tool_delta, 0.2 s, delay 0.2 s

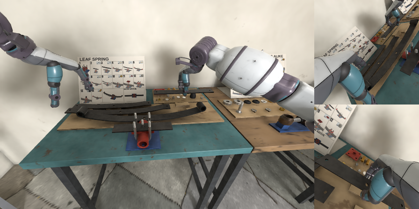R 149 288 630, -1 100 0, -9 0 100, 39, tips 21 28 153, 29 87 154, 5 87 155. L -311 199 410, 0 100 0, -35 0 -94, 119, tips 21 14 152, 30 -130 154, 6 -130 154. Base. Head -4 31. Camera 402, 0 52 86, 100 0 0

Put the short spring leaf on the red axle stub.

R523472461500500501485t502531491i500480494m501488496 L500501499500500500500
